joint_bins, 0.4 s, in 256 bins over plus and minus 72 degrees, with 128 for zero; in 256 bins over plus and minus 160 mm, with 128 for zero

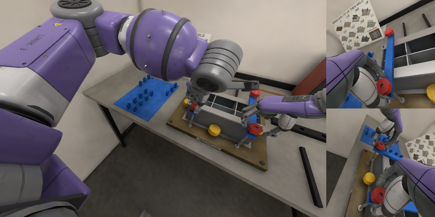R joints 134 53 -103 109 111 -51 -22, 489 -102 149, 0 0 -100, 31 95 0, 41, tips 15 19 124, 24 75 126, 6 75 125, -10 41 66. L joints 135 34 -101 123 64 -96 114, 489 94 151, 2 0 -100, -90 -44 -1, 42, tips 15 -19 125, 23 -75 125, 6 -75 125, -10 -40 66. Torso joints 378. Base. Camera 171 42 437, 60 36 -71, 52 -85 0

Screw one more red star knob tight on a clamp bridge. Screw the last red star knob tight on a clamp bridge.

116 105 141 90 157 77 40 110 128 128 128 128 128 128 128 128 128 128 128 128 145 100 105 95 177 120 191 111 128 128 128 128 128 128 128 128 128 128 128 128 128 128 128 128
